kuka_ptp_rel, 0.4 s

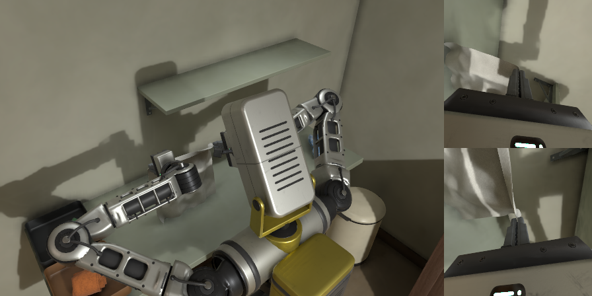R joints 128 43 -99 140 -123 91 11, 426 -131 218, 90 -4 -44, 43 -3 90, 2. L joints 109 39 -77 135 54 -99 -3, 437 100 242, 90 -5 -44, 44 -2 90, 2. Torso joints 223. Base. Camera -303 468 917, 61 -52 -60, -65 -76 0

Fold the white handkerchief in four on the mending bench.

R: PTP_REL {A1 -4.81, A2 0.13, A3 -3.30, A4 -5.64, A5 -4.73, A6 -4.74, A7 -3.15}
R: GRIP(4.7)
L: PTP_REL {A1 -4.24, A2 -0.31, A3 -3.40, A4 -5.35, A5 -4.92, A6 5.10, A7 -2.78}
L: GRIP(0.0)
